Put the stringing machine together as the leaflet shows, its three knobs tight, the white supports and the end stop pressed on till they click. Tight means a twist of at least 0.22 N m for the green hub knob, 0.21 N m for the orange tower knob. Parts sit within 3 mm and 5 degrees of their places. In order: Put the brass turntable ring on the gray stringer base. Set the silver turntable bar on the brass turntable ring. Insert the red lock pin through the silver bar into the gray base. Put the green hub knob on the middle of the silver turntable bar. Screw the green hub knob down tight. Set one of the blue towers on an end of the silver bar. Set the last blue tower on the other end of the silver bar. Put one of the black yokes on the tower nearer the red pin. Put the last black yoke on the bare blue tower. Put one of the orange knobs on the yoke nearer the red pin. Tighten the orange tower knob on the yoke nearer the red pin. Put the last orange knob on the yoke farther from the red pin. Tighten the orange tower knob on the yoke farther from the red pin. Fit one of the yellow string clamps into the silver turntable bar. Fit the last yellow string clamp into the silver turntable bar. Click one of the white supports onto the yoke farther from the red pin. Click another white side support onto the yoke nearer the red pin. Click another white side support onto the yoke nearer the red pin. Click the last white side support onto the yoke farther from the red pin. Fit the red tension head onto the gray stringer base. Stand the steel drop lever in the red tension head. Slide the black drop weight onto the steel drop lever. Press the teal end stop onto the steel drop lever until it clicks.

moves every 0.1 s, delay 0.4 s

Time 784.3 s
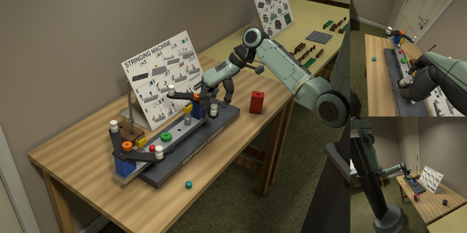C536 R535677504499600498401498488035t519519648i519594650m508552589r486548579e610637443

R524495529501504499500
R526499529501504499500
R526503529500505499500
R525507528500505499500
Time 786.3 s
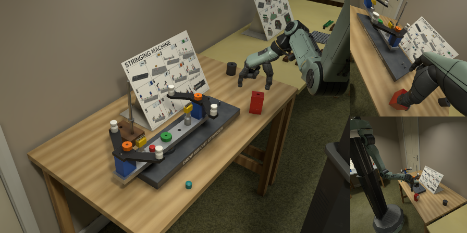C536 R582690558499600499402499519060t519502648i519610650m508552589r486548579e611632472

hold
hold
hold
R500500500
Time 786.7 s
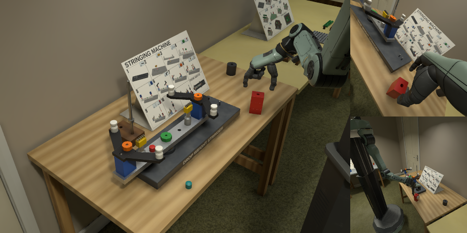C536 R588696565499600499403499524060t519502648i519610650m508552589r486548579e613630479

hold
Rt500498501i501503501m500500505
Rt500494501i505508501m499502524
Rt500489500i507511500m498527549
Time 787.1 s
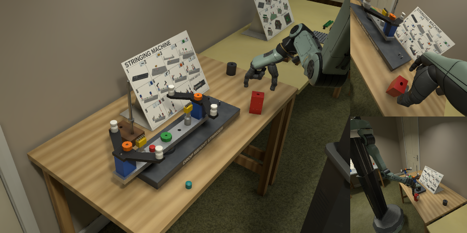C536 R589696566500600499403500524060t519502648i519610650m508552589r486548579e613630479

Rt500489498i508508499m500565550
Rt500492498i506506498m501561530
Rt500496499i504504499m502543508
Rm501518501
Rm501508500
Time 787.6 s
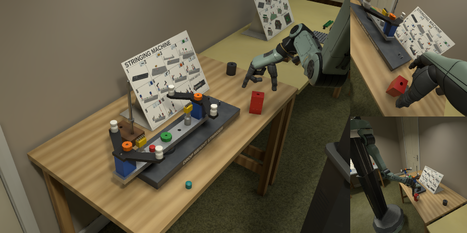C536 R589696566500600499403500524092t519491648i527622650m506582642r486548579e613630479

hold
R500501500t500503501i500496501m500497499
R500502500t500507502i500493501m500493500
R500503500t500509501i500491500m500491500
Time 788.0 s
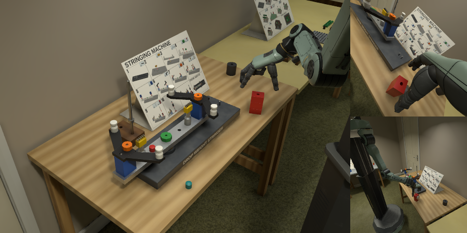C536 R589696566500600499403500524115t519487647i531626649m508626650r486548579e613630479

R500505500t500511500i500491500m500490500
R500508500t500510500i500491500m500489500
R500511499501501500500t500509500i500490500m500489500
R500514499t500510500i500490500m500495500
R500515499t500504500i500496500m500495500
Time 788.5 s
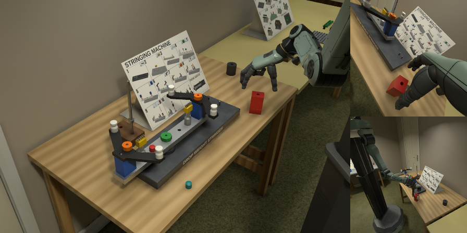C536 R589697566500600499403500524105t519494649i531618650m508619650r486548579e613630479

R501515500t500503500i500497500m500496500
R501514500m500499500
R501512500t500509500i500494500m500496500r500500498
R500510499500501500500t500501500i500499500m500499500r500500501
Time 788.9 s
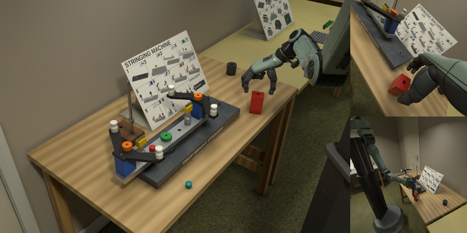C536 R589702566500600500403500525078t519508649i531603650m508606650r486548579e613630480

R500508499t500502500i500499500m500497500r500500501
R500505500t500497500i500502500m500501500
R500502500
R500501500m500501500
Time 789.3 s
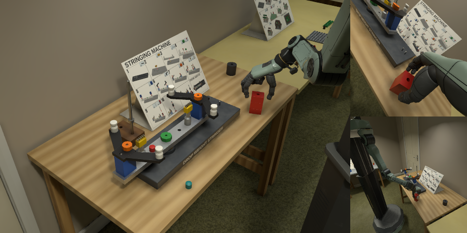C536 R589708566500600500403500525068t519513649i531599650m508602650r486548578e613629481

hold
hold
hold
Rt500502500i500497500m500497500
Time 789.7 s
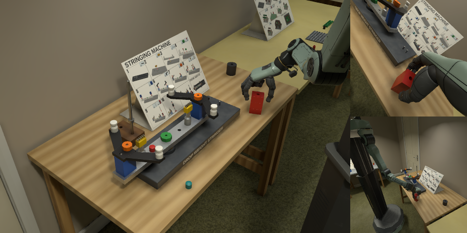C536 R589710566500600500403500525071t519511649i531601650m508602650r486548580e614629481

Rt500504500i500495500m500495500
Ri500495500m500495500
Rt500504500i500495500m500495500
Rt500503500i500495500m500495500
Rt500504500i500495500m500495500
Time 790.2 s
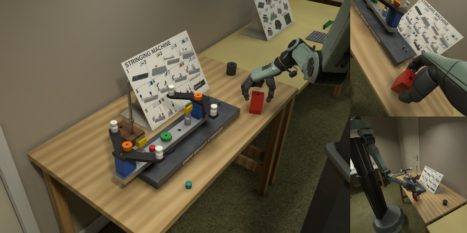C536 R589710566500600500403500525069t519511649i531599650m508600650r486548580e614629481

Rt500504500i500495500m500495500
Rt500504500i500495500m500495500
Rt500504500i500500499m500500499
Rt500505500i500501500m500501500
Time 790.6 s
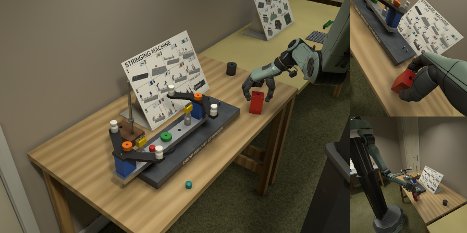C536 R589710566500600500403500525056t520517649i531592650m508593650r486548580e614629481

Rt500500499
Rt501510498i500494499m500494499r500500499
Rt501522495i499487498m500488497r500500496
Rt502532492i498483497m500483495
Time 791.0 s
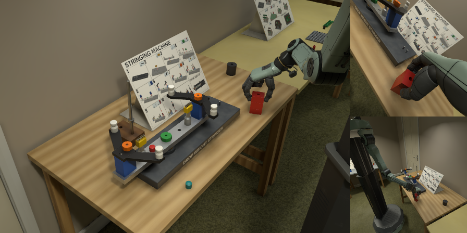C536 R589710566500600500403500525051t520521649i531591650m508591650r486548580e614629481

Rr500500496
Rt503533491i498483496m499484495r500500497
Rr500500497
Rr500501497
hold
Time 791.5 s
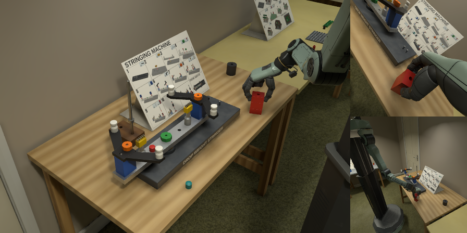C536 R589710566500600500403500525046t520523648i531588650m508589650r486548576e614629481

Rr500501497
hold
Rr500501497
hold
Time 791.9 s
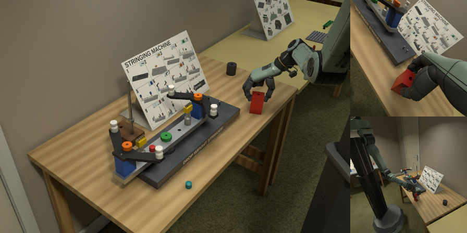C536 R589710566500600500403500525046t519524648i530588650m508589650r486549572e614629481

hold
Rr500502499
hold
hold
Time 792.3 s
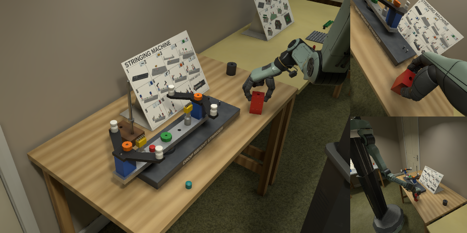C536 R589710566500600500403500525046t520524648i530588650m508589650r486550569e614629481

hold
R500497500
R500494500500502500500
R500489500500504500500
R500484499500505500500
R499478499500507500500
R499477500500509500500
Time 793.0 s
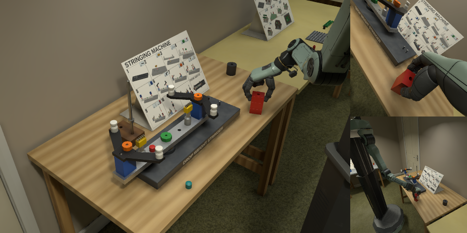C536 R589710566500600500403500526046t520524648i530588650m508589650r486552567e614629481

R497480499500511500500
R496483499500513500500
R494487498500515500500
R493489498500517500500
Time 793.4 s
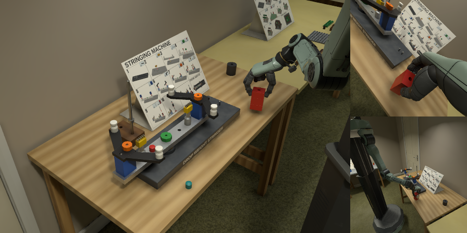C536 R589702565500600500407500537046t520523648i530588650m508588649r486552567e613632475

R492491498500517500500
R492493498501517500500
R492494497501518500500
R492494497500518501500
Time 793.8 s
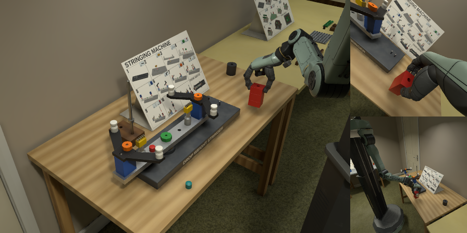C536 R587697565500600499416500554046t520523648i530588650m508588649r486552567e612633469

R492493497500518501500
R492494497500518500500
R492494497500518499500
R492494497500518499500
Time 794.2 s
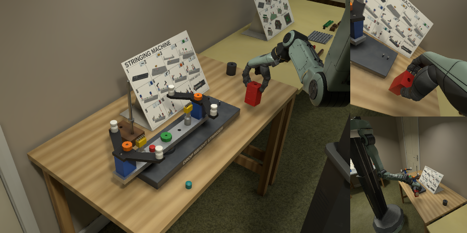C536 R584694564499600500434500575046t520523648i530588650m508588649r486552567e610635460

R491494497501517500500
R490495497500517500500
R490495497500518500500
R489495498500518500500
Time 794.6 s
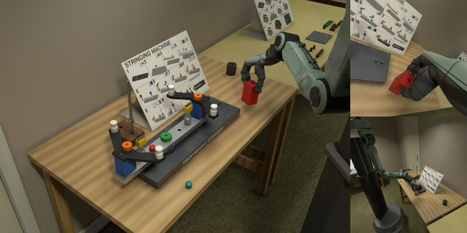C536 R580692563500600499460500592046t520523648i530588650m508588649r486552567e609636453

R488497497500518500500
R487498497500518500500t502533491
R486498497500518500500
R486498498500518500500
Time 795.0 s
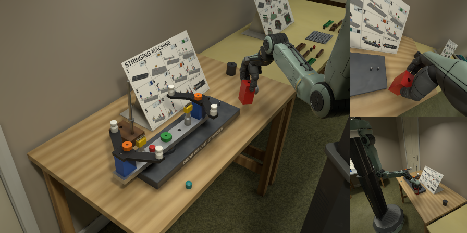C536 R576691562499600500483500598046t520523648i530588650m508588649r486552567e608636450

R486499497500518500500
R487499496500518500500
R487498497500518500500
R488498497500518500500
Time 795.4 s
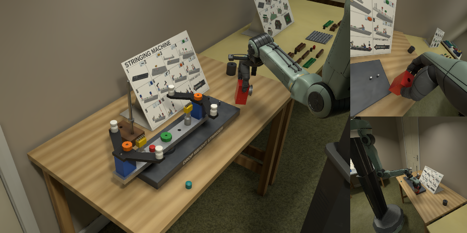C536 R569691561499600500514500599046t519523648i530588650m508588649r486552567e606636452

R488498497500517500500
R488498497500516500500
R489498498499514500500
R491498499499511500500
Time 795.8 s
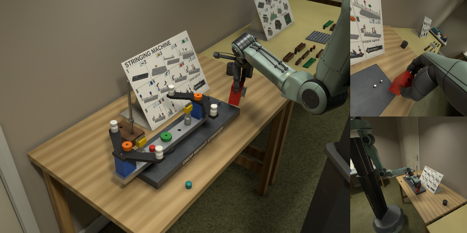C536 R564691560499600501537500593046t519523648i530588650m508588649r486552567e603636455

R494498499500508500500
R497499499500505500500
hold
R500498500499500500500
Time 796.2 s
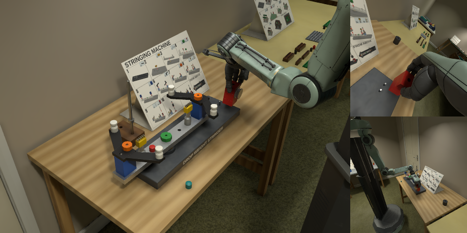C536 R559691559499600501559500581046t519523648i530588650m508588649r486552567e596634462

hold
hold
hold
hold
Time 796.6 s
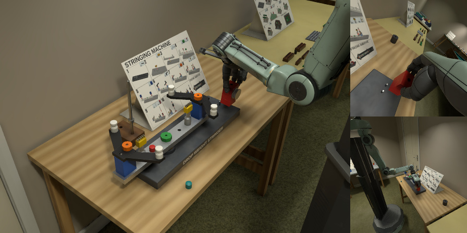C536 R558691558500600501563500578046t519523648i530588650m508588649r486552567e595634463

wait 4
R498498500
R497498500500500499500
R495498500
R493498501500500499500
R491497502500500499500i500484497
R490497502499500498500
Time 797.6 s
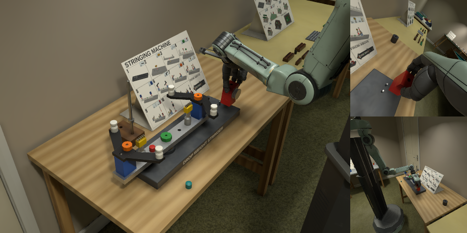C536 R558691559500600500563500578046t519523648i530588650m508588649r486552567e595633463

R490498501
R490498501500500498500
R490497501
R490498501499500499500
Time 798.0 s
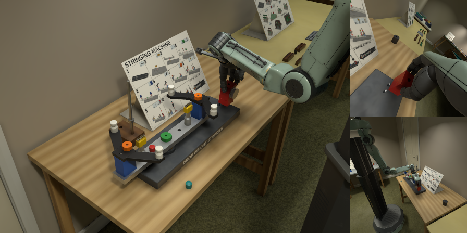C536 R555691559501600500563499578046t519523648i530588650m508589649r486552567e592633465

R491498501499500499500
R493498501
R495497501500500499500
R496497500
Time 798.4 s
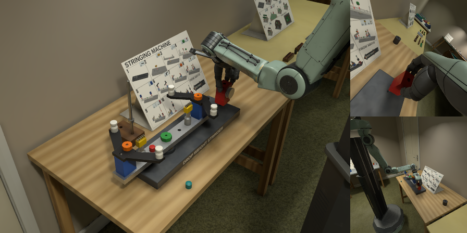C536 R550691560505600499563498578046t519523648i531588650m508589650r486552567e588631469

hold
R499498500
R500498500
hold
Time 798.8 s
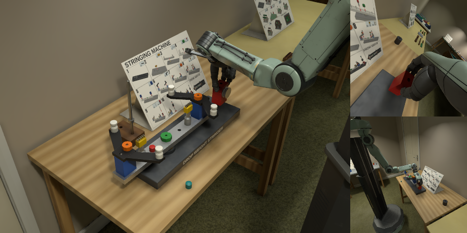C536 R547691560506600499563497578046t519523648i531588650m508589650r486552567e586630470

hold
hold
hold
hold
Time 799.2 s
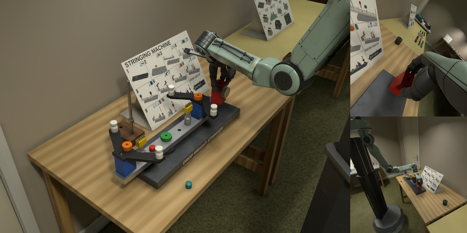C536 R547691560506600499563497578046t519523648i531588650m508589650r486552567e585630470

hold
R500498499500500499500
hold
R499499500500501499500
R499500501t504533491i498484496
R499500500
R500500500
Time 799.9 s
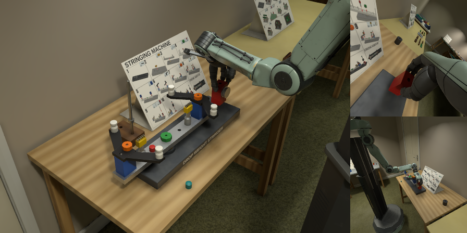C536 R547691560507600499563497578046t519523648i531588650m508589650r486552567e585630470

R500501500
R500501500
R500501500
R500502500
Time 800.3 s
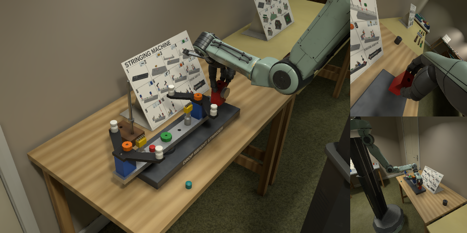C536 R546692560508600499563496577046t520523648i531588650m508588649r486552567e584629471

R500502500
R500501500
R500500500
R500501500
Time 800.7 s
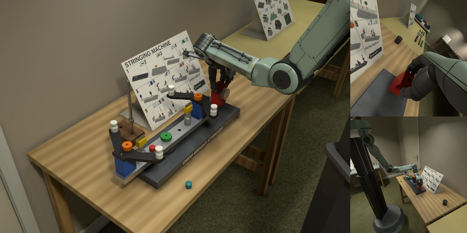C536 R546693560508600498563496577046t520523648i531588650m508588649r486552567e584629471

R500502500
R500502499
R500502499
R500501499
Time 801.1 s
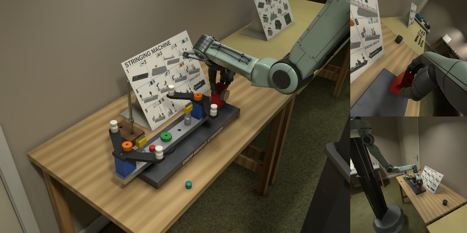C536 R546694560508600498563496577046t520523648i531588650m508588649r486552567e584629471

R500501500
R500501500
R500501500
R500501500
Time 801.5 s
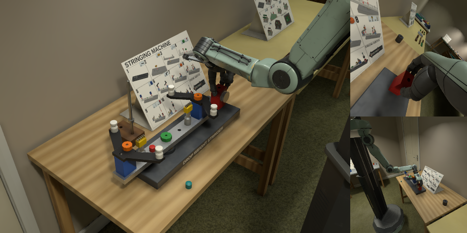C536 R546696560508600498563496577046t520523648i531588650m508588649r486552567e584629472

R500501500
R500502500
R500503500
R500498500
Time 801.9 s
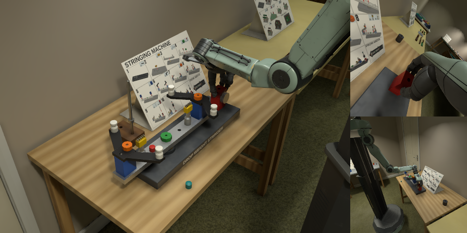C536 R546698560508600498563496577046t520523648i531588650m508588649r486552567e584629472

hold
R500499500
hold
hold
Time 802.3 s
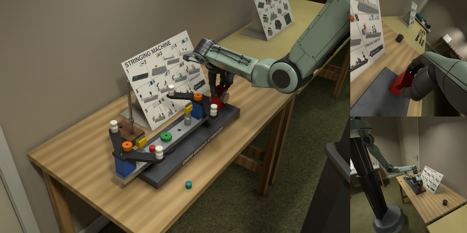C536 R546698560507600498563497577046t520523648i531588650m508588649r486552567e584629472

hold
R500501500t502525494i499488498m499488497
Rt501509499i500496499m500496499
Rt500499500i500501500m501500500
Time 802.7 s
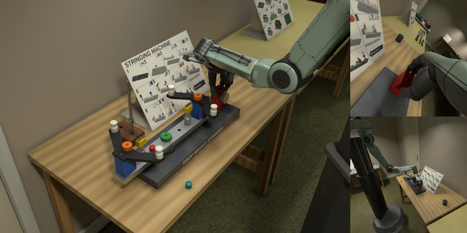C536 R546698560507600498563496577046t520523648i531588650m508588649r486552567e584629472

Rm500501500
Rt500499500
Ri500501500
Rt500498500i500503500m500502500
Rt500493500i500507500m500507500r500498503
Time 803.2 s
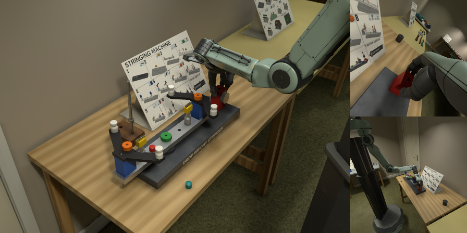C536 R546698560507600499563496577049t520522649i531590650m509590650r486552567e584629472

Rt500491500i500509500m500511500r500497507
Rt500490500i500510500m500511500r500497508
R500499500m500506500r500499507
Rt500497500i500503500r500500505
hold
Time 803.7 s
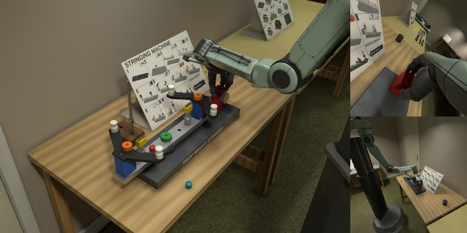C536 R546698560508600499563496577059t519517649i531595650m508595650r486551569e584629472

Rr500500502
hold
hold
hold
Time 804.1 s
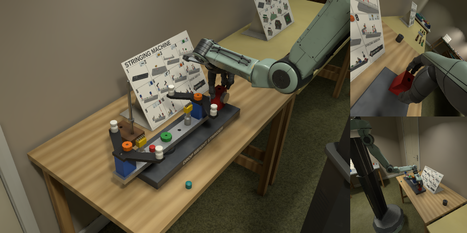C536 R546698560508600499563496577075t519509649i531603650m508603650r486549577e584629472

hold
R500500500
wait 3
R500496500
R500492500
R499486500
R497480499500499500500
R489476498500496501500
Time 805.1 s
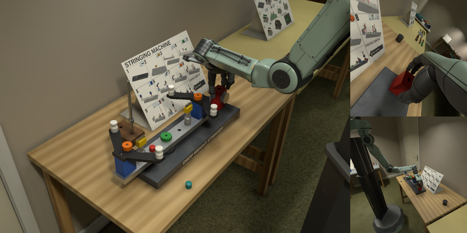C536 R546697560508600499563496577075t519509649i531603650m508603650r486549579e584629472

R482476496500493501500
R474477494500491501500
R470479492500489502500
R468481493500488503500
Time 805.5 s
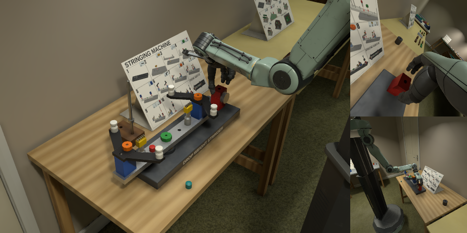C536 R544689560507600499561497579075t519509649i531603650m508603650r486549579e584629471

R467483493500487503500
R467484491500487503500
R468485489500488503500
R467485487500489502500
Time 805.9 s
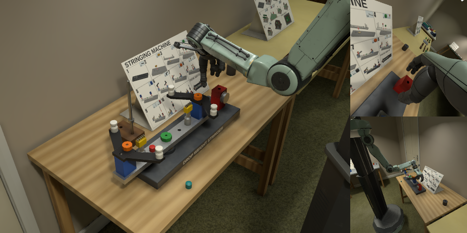C536 R533680557505600500550497587075t519509649i531603650m508603650r486549579e582629470

R467486485500489501500
R467487482500489501500
R467488480499490500500
R468488478499490500500
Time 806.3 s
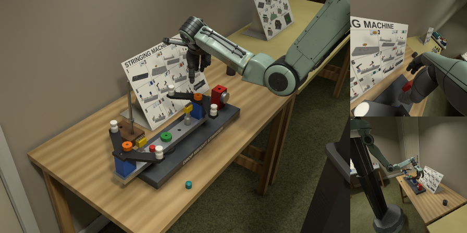C536 R519673553501600501533499594075t519509649i531603650m508603650r486549579e579628468

R469488478500490500500
R469488480500490500500
R468488481500490500500
R467490480499490500500
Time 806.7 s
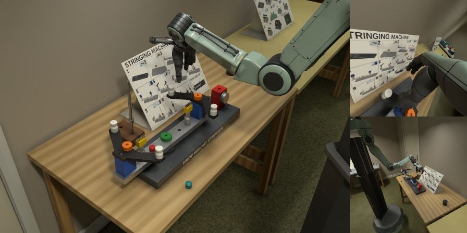C536 R504668545501600501517499598075t519509649i531603650m508603650r486549579e574627467

R467490480499490501500
R468489480500489501500
R469489479500489500500
R469489479500489500500
